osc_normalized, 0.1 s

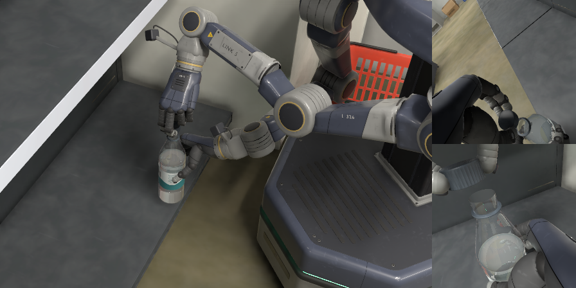R 439 -237 123, 76 10 -64, 15 -99 2, 54, tips 15 13 124, 21 80 125, 4 84 125, -13 82 122, -28 79 109. L 431 -230 272, -1 0 -100, -69 -72 0, 22, tips 15 -26 124, 23 -64 125, 6 -64 125, -11 -43 56, -22 -42 51. Camera 776 730 1224, -30 -64 -70, -92 39 4

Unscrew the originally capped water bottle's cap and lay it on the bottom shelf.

[0.005, -0.087, -0.002, 0.001, 0.000, -0.007, 0.19, 0.000, 0.000, 0.000, 0.000, 0.000, 0.000, 0.000, 0.000, 0.000, 0.000, 0.000, 0.000, 0.000, 0.000, 0.000, 0.034, 0.014, 0.014, 0.001, 0.001, -0.110, 0.83, 0.000, 0.000, 0.000, 0.000, 0.000, 0.000, 0.000, 0.000, 0.000, 0.000, 0.000, 0.000, 0.000, 0.000, 0.000]
